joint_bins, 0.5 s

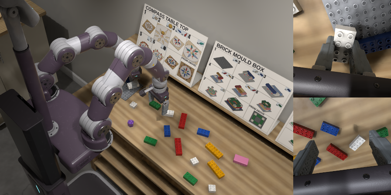R joints 4 26 6 114 0 33 6, 424 -213 193, 0 0 -100, 18 98 0, 94. L joints -15 51 24 66 0 39 -11, 531 65 65, 0 0 -100, 43 90 0, 31. Torso joints 805. Base. Camera -405 -883 1448, 49 44 -75, 69 -73 2

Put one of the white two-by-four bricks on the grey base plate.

128 128 128 128 128 128 128 255 158 113 137 145 128 116 165 0 128 128 128 128
